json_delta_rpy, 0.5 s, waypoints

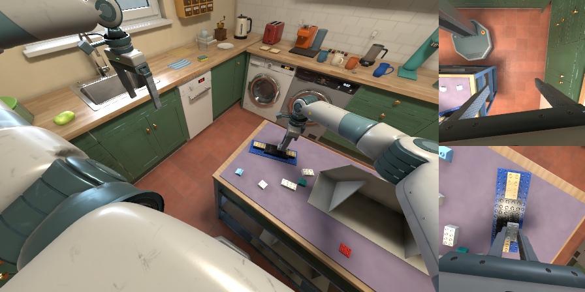R 719 -1 921, -1 0 -100, 98 17 -1, 30. L 400 543 1204, 0 0 -100, 0 100 0, 128. Base. Camera 121 42 1529, 54 32 -78, 51 -86 0

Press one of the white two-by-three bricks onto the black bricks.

{"right": {"position": {"x": -0.9, "y": 0.0, "z": -18.4}, "rotation": {"roll": -0.2, "pitch": 0.3, "yaw": 0.5}, "grip": 0.16}, "left": {"position": {"x": 0.2, "y": 0.1, "z": -0.2}, "rotation": {"roll": 0.1, "pitch": 0.0, "yaw": 0.0}}, "base": {"forward": -0.1, "left": -0.1, "turn_left": 0.0}}
